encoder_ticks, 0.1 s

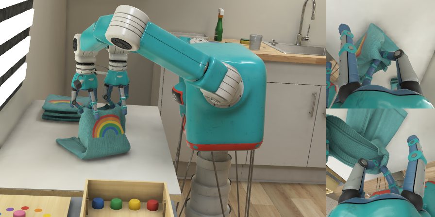R joints 98 22 -66 99 95 -97 -107, 363 29 896, 0 -1 -100, -91 -42 0, 0, tips 0 -8 120, 75 0 122, 0 5 119, -83 0 119. L joints 119 45 -104 99 -62 70 104, 459 110 896, 0 0 -100, 80 60 0, 1, tips 0 8 120, 81 0 120, 0 -7 119, -75 0 122. Torso joints 313. Base. Camera 296 1572 1343, -6 -96 -28, -100 4 8
3168,2294,1296,3177,3131,946,834,0,0,-8,120,75,0,122,0,5,119,-83,0,119,3406,2565,866,3171,1338,2840,3230,1,0,8,120,81,0,120,0,-7,119,-75,0,122,313,0,0,2048

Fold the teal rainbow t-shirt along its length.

3152,2314,1291,3183,3122,950,815,0,0,15,102,75,0,122,0,-24,92,-83,0,119,3392,2536,867,3134,1334,2837,3223,0,0,-14,103,86,0,117,0,22,93,-75,0,122,313,0,0,2048
